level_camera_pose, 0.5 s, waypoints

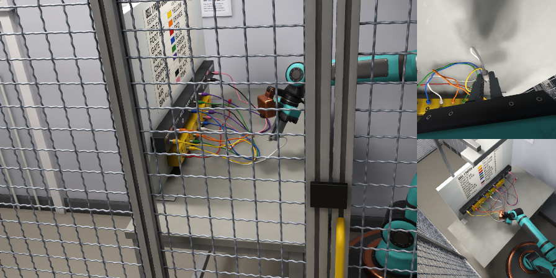R 150 801 1506, -44 88 -16, 33 -1 -94, 13. Camera 901, -4 47 88, 100 9 0
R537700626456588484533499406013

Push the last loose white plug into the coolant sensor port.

R528687671454589500500500400000
